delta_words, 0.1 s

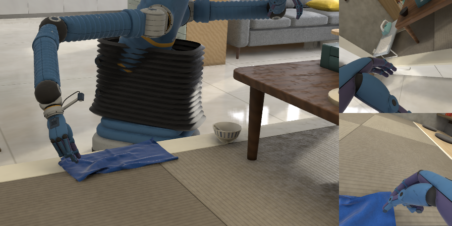R -293 684 1550, 41 91 9, 3 8 -100, 5, tips 17 28 144, 15 61 142, 6 35 80, -9 32 70. L 551 322 2448, 0 100 0, -94 0 33, 116, tips 15 27 139, 23 -111 142, 6 -111 142, -10 -112 137. Camera 749, 1 32 95, 100 -2 0

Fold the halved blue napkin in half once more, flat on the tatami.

R right 6 down 7 near 14 ccw 6 tipright 5 close 1t499494498i500499500m500500502r500500500 L right 0 tipaway 0
